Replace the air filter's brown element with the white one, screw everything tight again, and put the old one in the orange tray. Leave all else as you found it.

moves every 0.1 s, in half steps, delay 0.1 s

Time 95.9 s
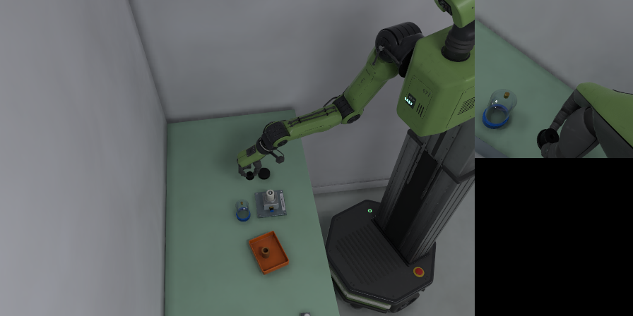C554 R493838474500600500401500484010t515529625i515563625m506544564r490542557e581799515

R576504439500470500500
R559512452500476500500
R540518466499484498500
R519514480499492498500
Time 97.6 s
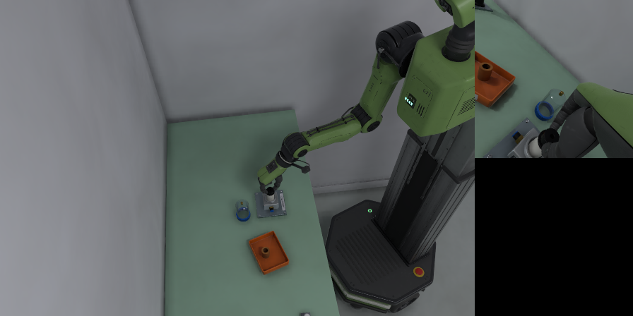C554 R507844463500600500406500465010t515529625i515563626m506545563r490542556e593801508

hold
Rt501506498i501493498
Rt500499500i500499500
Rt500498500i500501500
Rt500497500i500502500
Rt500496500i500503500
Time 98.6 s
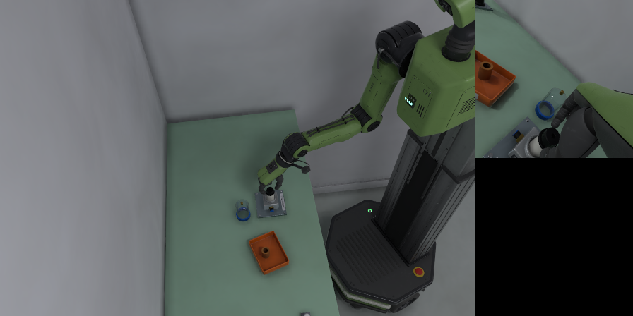C554 R507844463500600500406500465028t515517625i515577625m506544567r490541560e593801508

Rm500500505r500499505
Rm500499504
Rr500500502
R512500499500498500500
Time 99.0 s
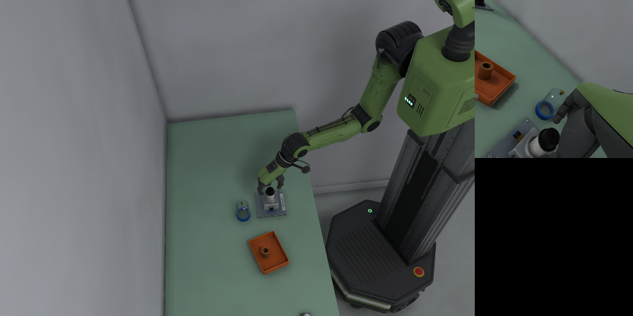C554 R507844463500600500406500465034t514513624i515580625m506544573r490540565e593801508

R534502497500494500500m500500501
R538502502
R523500514500500500500
R506500523500506500500
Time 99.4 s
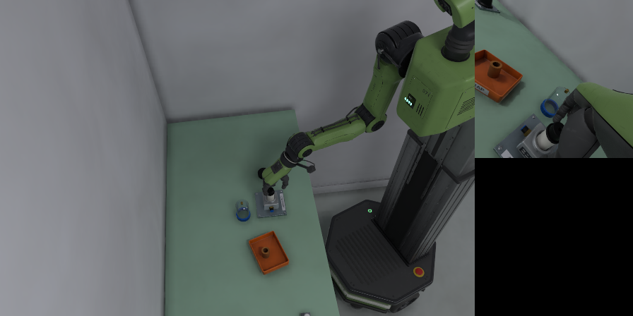C554 R512844463500600500407500463036t514513624i515583625m506544574r490540566e598802510

R501502527500508500500i500495500
R504502528i499492500
R510502528502506499500i499489500
R519502522i500487500
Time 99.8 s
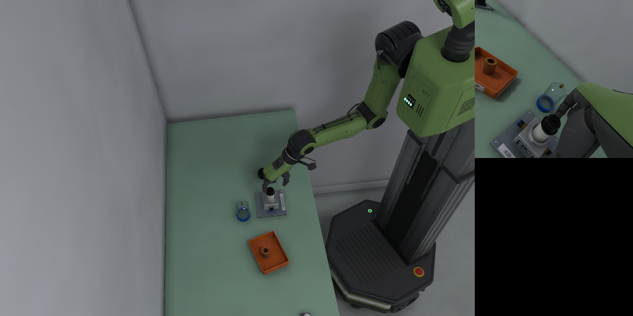C554 R512844468499600500406499467038t515513624i515588625m506544574r490540566e599801514

R526502511500500500500i501487500
R529500498500496500500i502489500
R525500487500492500500
R516502477500492500500
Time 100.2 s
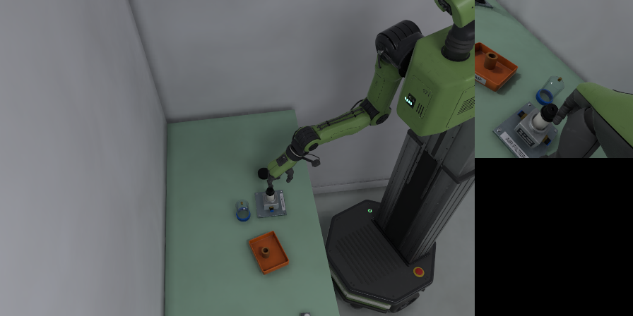C554 R517844470499600500406499466031t515513624i515575625m506544574r490540566e604801515

R505502474499492498500i500504500
R495500474499494498500i500506500
R485500477500494500500i499506500
R479500483500498500500i499507500
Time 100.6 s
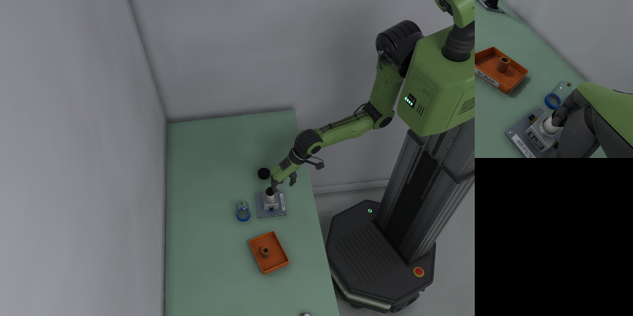C554 R518844464500600500408500461031t515513624i516574625m506544574r490540566e603802511

R471500493500502500500i499509500
R471500506500506500500i499510500
R475500515500508500500i498511500
R480500526500508500500i497510500
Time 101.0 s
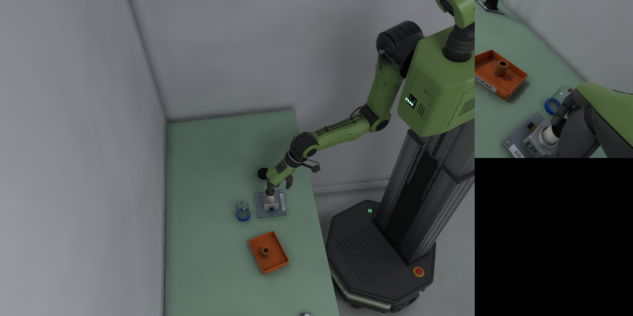C554 R514844463500600500407500462034t515513624i517580625m506544574r490540566e599802510

R490502530500508500500i497503500
R502500529500508500500i497499500
R513500523500506500500i498496500
R519500517i500495500
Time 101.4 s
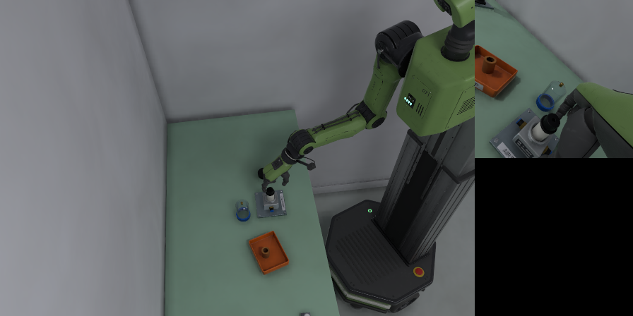C554 R512844468500600500405500468038t515513624i513588625m506544574r490540566e599801514

R524500510500498500500i501493500
R525500499500496500500i502492500
R525500487500492500500i502491500
R520500476500490500500i503492501
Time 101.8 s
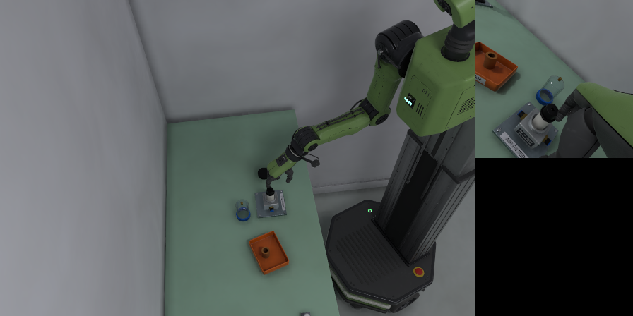C554 R517844470500600500406500467036t515513624i513584625m506544574r490540566e603801516

R510500468500490500500i503495501
R495502468500492500500i502499501
R484502473i501502500
R479500483i500504500
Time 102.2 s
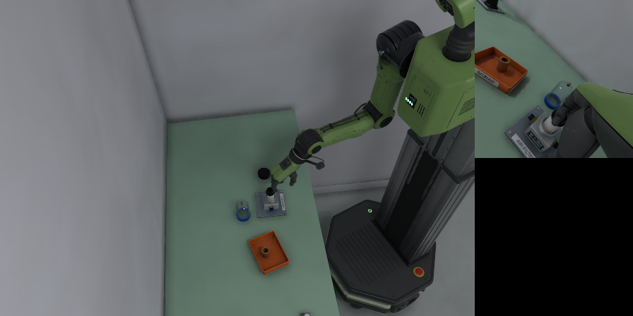C554 R518844465500600500408500461031t515513624i516574626m506544574r490540566e603802511

R474500495500502500500i499506500
R474500505500504500500i499509500
R477502515500506500500i498510500
R480502524500508500500i498513500
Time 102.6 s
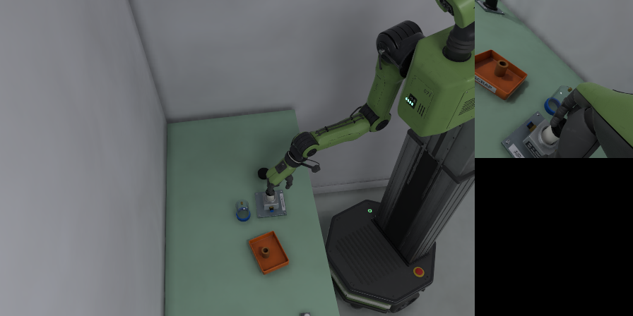C554 R514844463500600500407500463031t515513624i519575625m506544574r490540566e599802510

R484502533500510500500i495511500
R497502534i495503500
R512500528500506500500i496498500
R520498519i498496500
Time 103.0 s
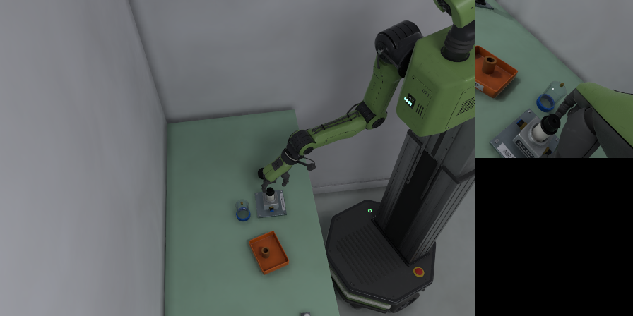C554 R512845468500600500406500467038t515513624i514588625m506544574r490540566e599801514

R525498510502500499500i500494500
R525500499502496499500i501493500
R523502487500492500500i502492500
R518502476500490500500i502491500
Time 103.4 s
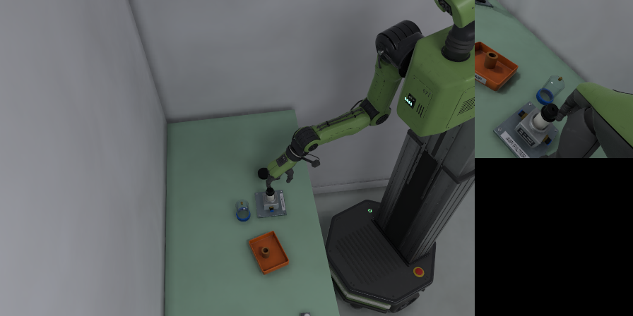C554 R516844470500600500406500467037t515513624i512585625m506544574r490540566e603801516

R511502466500490500500i502494500
R498500463500492500500i502499501
R486502471
R477502484i501504501
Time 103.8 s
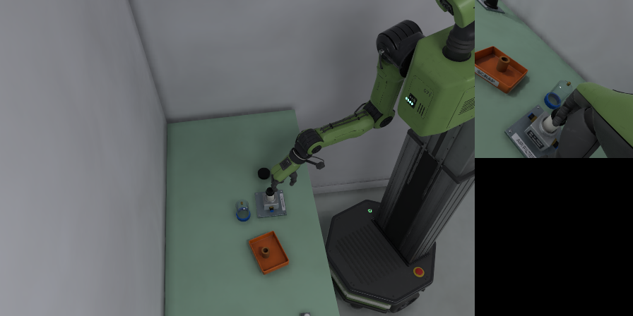C554 R518844465499600500408499461031t515513624i515574625m506544574r490540566e603802511

R474500495500502500500i500506500
R474500503500504500500i499511501
R472500512500506500500i498515501
R477502521500508500500i498516501
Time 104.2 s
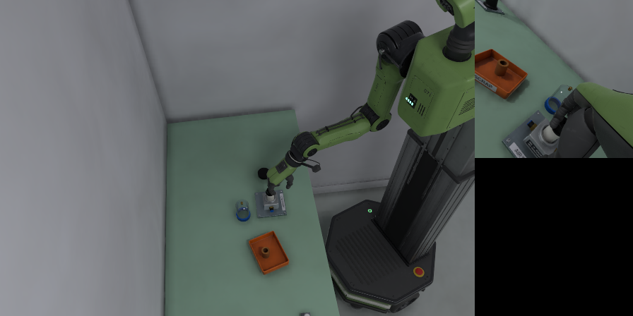C554 R514844463500600500407500462029t515513624i519570625m506544574r490540566e599802510

R482502532500508500500i496517500
R487502535500508500500i496507499
R486500525500508500500i496500499
R481498499i498496500
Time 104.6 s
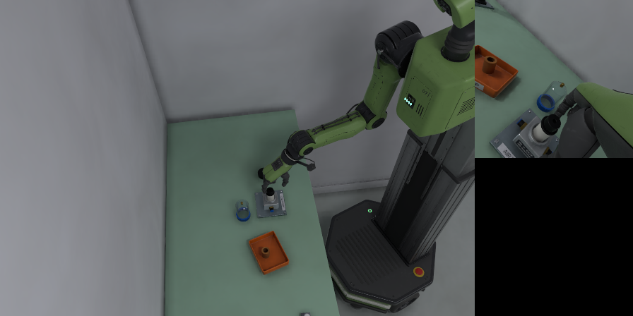C554 R511845468500600500405500467038t514513624i515588625m506544574r490540566e597801513

R474498472502496499500i500493500
R477500463502492499500
R488500478i501496500
hold
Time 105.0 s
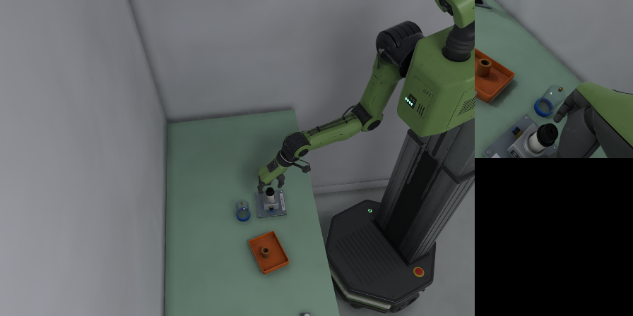C554 R507845463500600500406500465035t515513624i515582625m506544574r490540566e593801508

hold
hold
R500500500
R502500499500500500500
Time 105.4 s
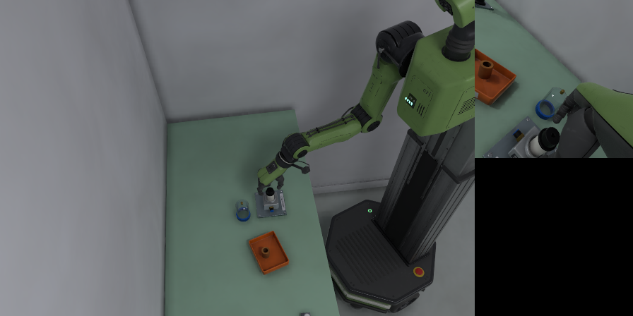C554 R507845463500600500406500465034t514513624i515581625m506544574r490540566e593801508

R522500498500496500500
R541500497500494500500
R535500507500498500500
R514500519500504500500
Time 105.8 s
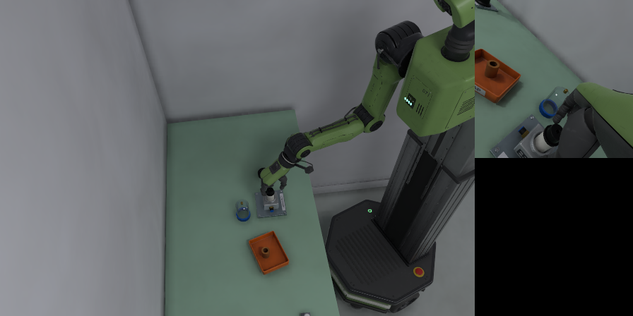C554 R512845463500600500407500463035t515513624i515582625m506544574r490540566e598802509

R503502524500506500500
R501502527500508500500i499493500
R506502528i499490500
R513500525502506499500i500488500
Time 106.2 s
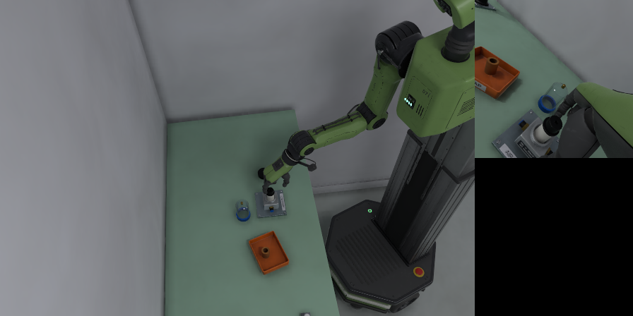C554 R512845467500600500406499467038t515513624i515588625m506544574r490540566e599801513

R523500516501502498500i501487500
R528500505500498500500i501487500
R529502492500494500500i502489500
R522502483500492500500
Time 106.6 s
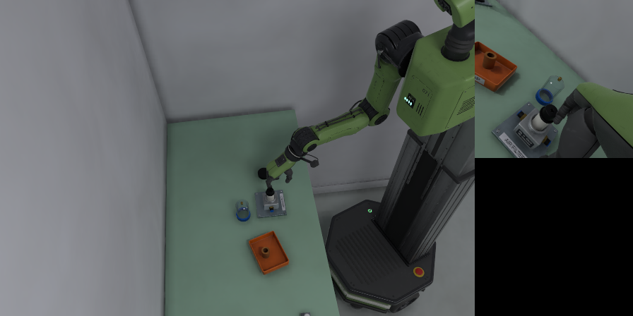C554 R517845470500600500406500467032t515513624i514576625m506544574r490540566e603801516

R510500476500492500500i500503500
R501500473500492500500i500506500
R489500476500494500500i500506500
R481500478i500507500
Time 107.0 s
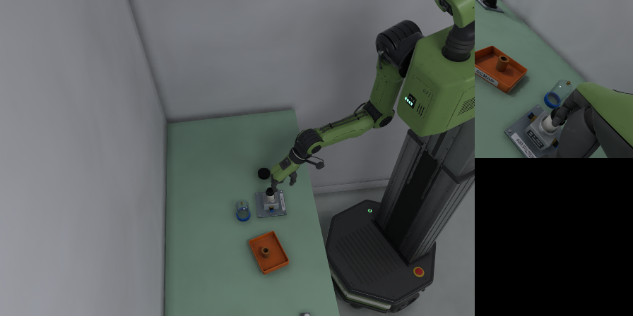C554 R518845465500600500408500461031t515513624i515575625m506544574r490540566e604802511

R473500487500500500500i499508500
R471502500500504500500i499509500
R472502512500506500500i498509500
R479502520500508500500i497508500
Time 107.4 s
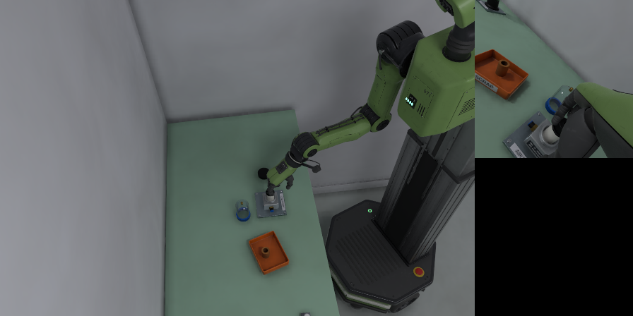C554 R513845463500600500407500462034t515513624i517581625m506544574r490540566e599802510

R487502528500508500500i497505500
R496500530500508500500i497500500
R506500529500508500500i498496500
R514498527500506500500i499494500
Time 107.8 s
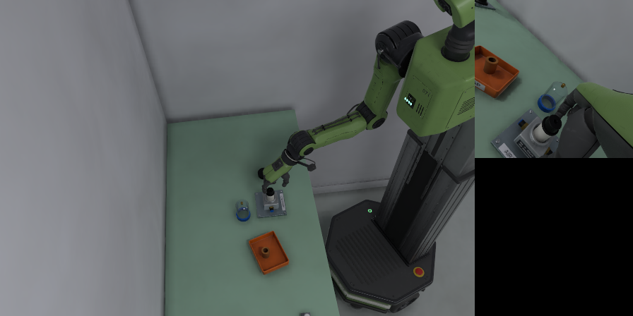C554 R512845468500600500406500467038t515513624i514587625m506544574r490540566e599801514

R525500524i501494500
R533500516i501495500
R537500498499494498500i501498500
R533500478500488500500i501499500
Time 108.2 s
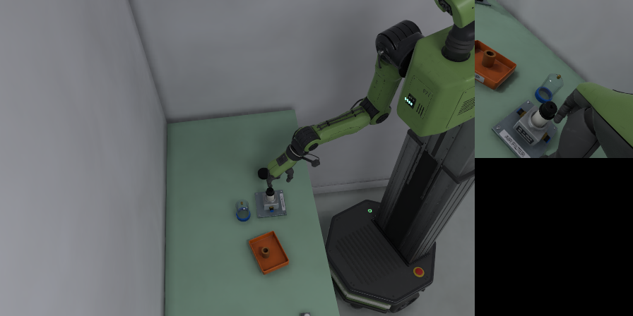C554 R518845472500600500405500468034t515513624i514581625m506544574r490540566e605801517

R518500462500486500500
R502500454500486500500
R480500460
R465500470
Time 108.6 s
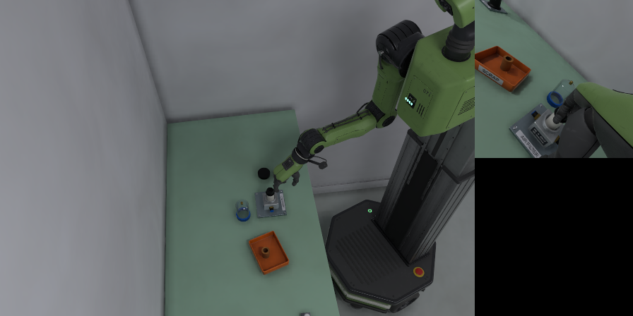C554 R520845464500600500409500459034t515513624i515580625m506544574r490540566e605802510

R462500490500502500500
R466500505500506500500
R480500518500508500500
R492500525500508500500
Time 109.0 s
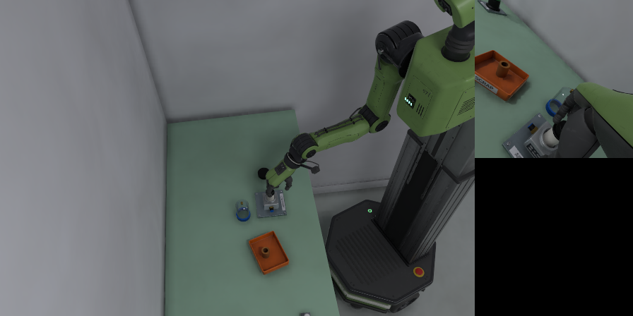C554 R513845462500600500408500461034t515513624i516580625m506544574r490540566e599802509

R498500530500508500500
R501500533500508500500
R507500533499508498500i499492500
R514500529501506498500i499490500
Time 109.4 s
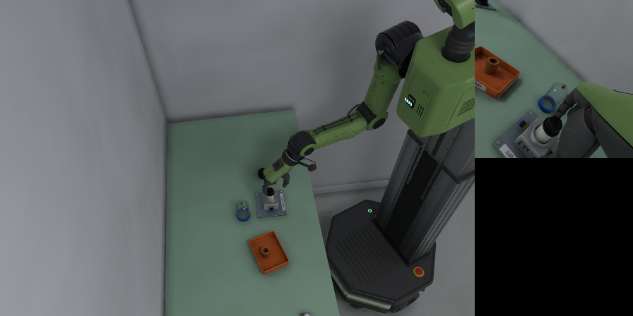C554 R512845467499600500406499466038t515513624i515588625m506544574r490540566e599801514

R526500526502504499500i500488500
R536500519500500500500i501489500
R539502499500494500500i501496500
R533500478500488500500i500503500
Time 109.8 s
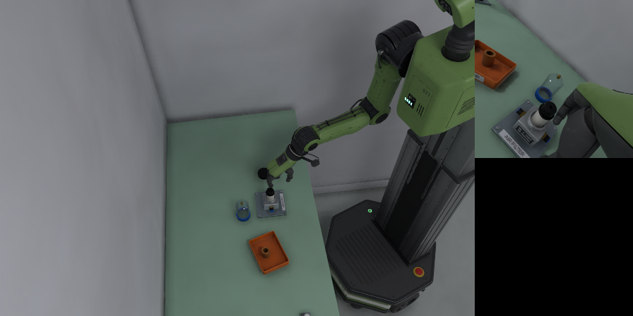C554 R519845472500600500406500467032t514513624i515575625m506544574r490540566e605801517

R518500460500486500500
R502500454500486500500i500504500
R480500460
R465500470
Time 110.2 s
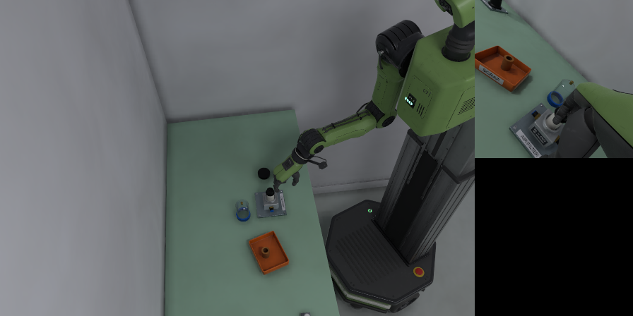C554 R520845464500600500409500459034t515513624i515580625m506544574r490540566e605802510

R461500488500502500500
R466500505500506500500
R481500520500510500500
R493500527500510500500
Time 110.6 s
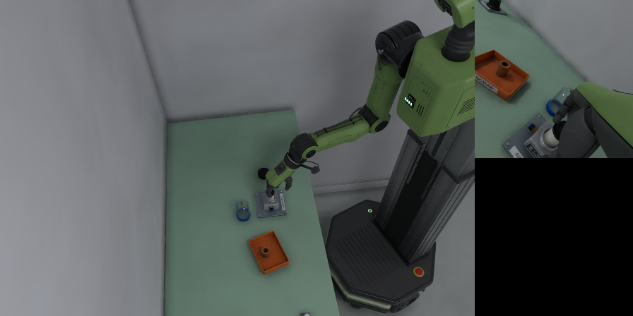C554 R513845463500600500408500461034t515513624i515580625m506544574r490540566e599802509

R500500529500508500500
R500500529500508500500i499495500
R490500525500508500500i499491500
R481500514500506500500i499489500
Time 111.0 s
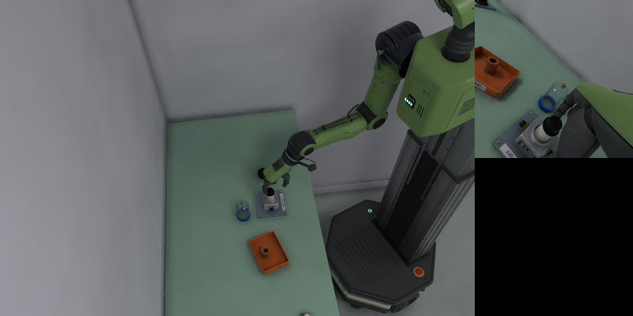C554 R512845467500600500406500467037t515513624i515587625m506544574r490540566e598801513

R476500488500500500500i499491500
R474498466500494500500i500498500
R484500471i500502500
R494500487500496500500
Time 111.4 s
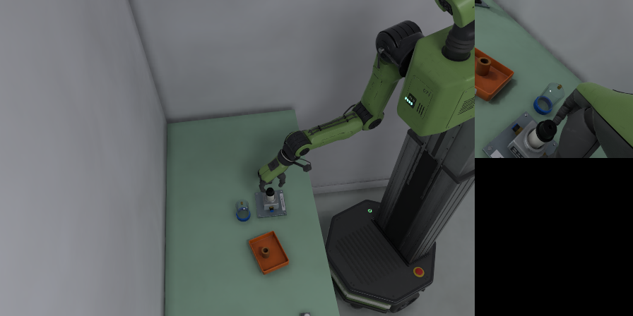C554 R507845464500600500406500466033t515513624i515577625m506544574r490540566e593801509

Ri500502500
R500498500500500500500
hold
R502500499
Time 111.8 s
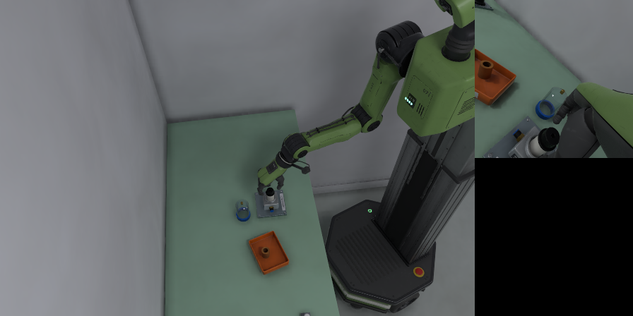C554 R507845463500600500406500465034t515513624i515580625m506544574r490540566e593801508

R522500496500496500500
R541500497500492500500
R534500509500496500500
R514500519500504500500
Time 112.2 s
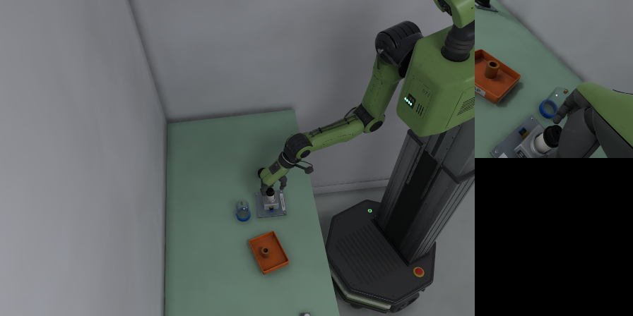C554 R512845463500600500407500462034t515513624i515581625m506544574r490540566e598802509

R503502524500508500500
R502502529500508500500i500493500
R507502531500508500500i500491500
R514502529i500489500
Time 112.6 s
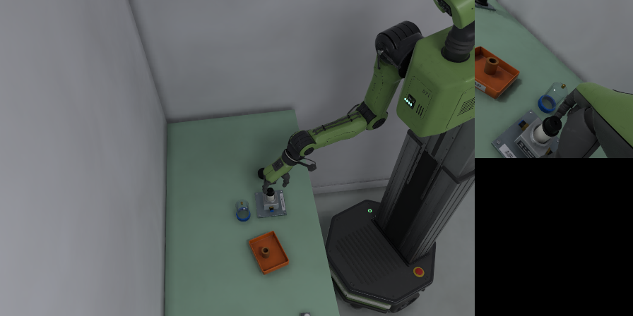C554 R512845467499600500406499467038t515513624i515587625m506544574r490540566e599801514

R526502526501504498500i500488500
R534500518i501489500
R537500498500494500500i501497500
R533500478500488500500i500503500
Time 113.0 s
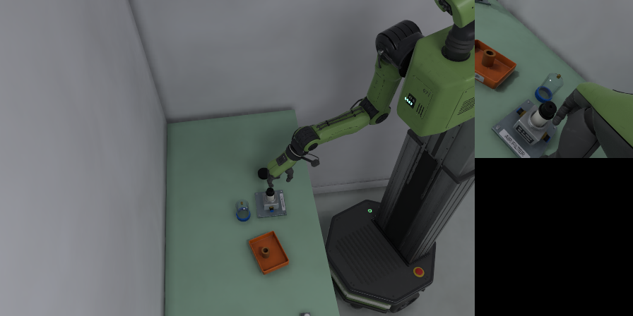C554 R518845472500600500405500468032t515513624i515575625m506544574r490540566e604801517

R518500462500486500500i500505500
R500500454500486500500
R480500458500490500500
R467500470
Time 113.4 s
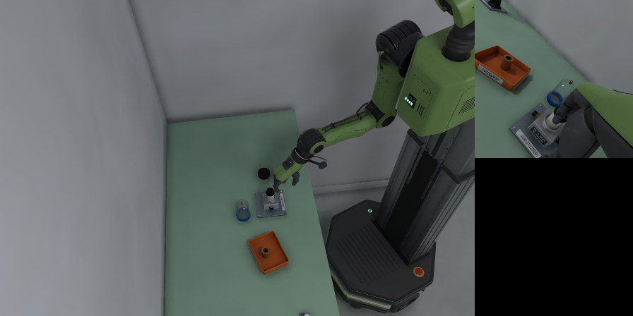C554 R520845464500600500409500459034t515513624i515580625m506544574r490540566e605802510

R461500488500502500500
R466500505500508500500
R481500520500510500500
R492498525500510500500
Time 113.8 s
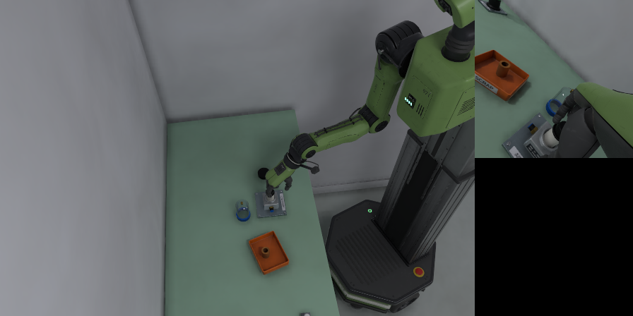C554 R513845463500600500407500462034t515513624i516581625m506544574r490540566e598802509

R500500529500508500500
R502500531500508500500i498496500
R507500531500508500500i498492500
R513502532i499489500
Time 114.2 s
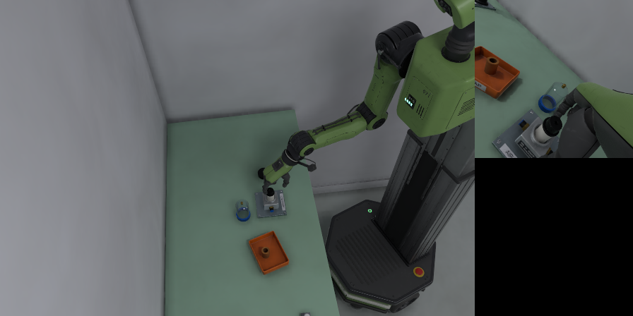C554 R512845467500600500406500467038t515513624i515588625m506544574r490540566e599801513

R526502526i500488500
R536500517i501491500
R539500499500494500500i500498500
R533500478500488500500i500503500
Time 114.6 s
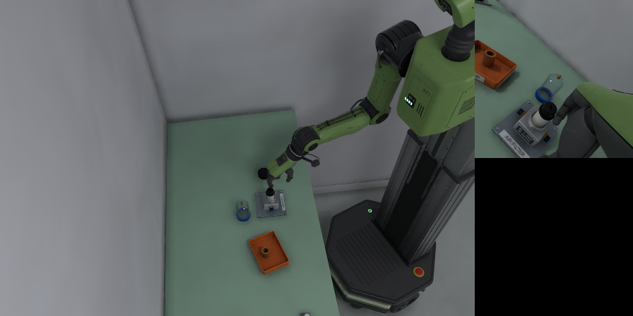C554 R518845472500600500405500468032t515513624i515576625m506544574r490540566e605801517

R516500462500486500500i500504500
R500500454500488500500
R480500460500492500500
R467500470
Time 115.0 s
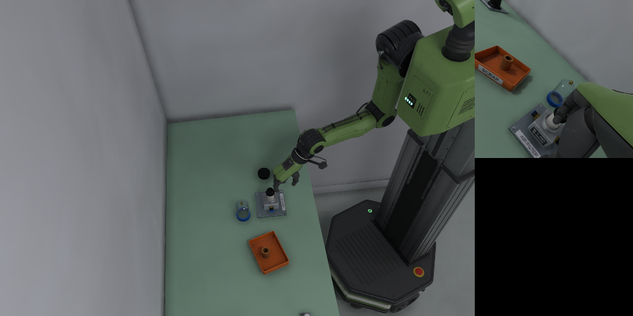C554 R520845464500600500409500460034t515513624i515580625m506544574r490540566e605802510

R462500490500502500500
R466500505500506500500
R480500518500508500500
R492498525500510500500
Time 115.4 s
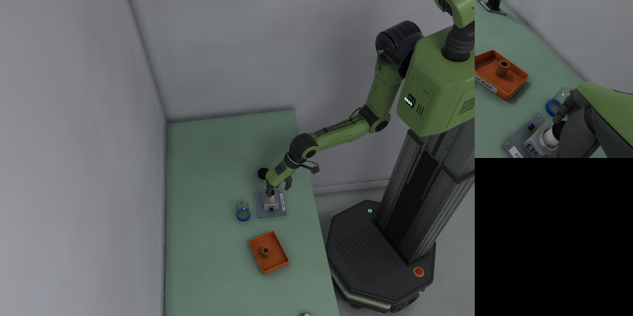C554 R513845463500600500408500461034t515513624i515580625m506544574r490540566e599802509

R500498529500508500500
R498500532500508500500
R488502530500508500500i498494500
R479502522502508499500i498491500
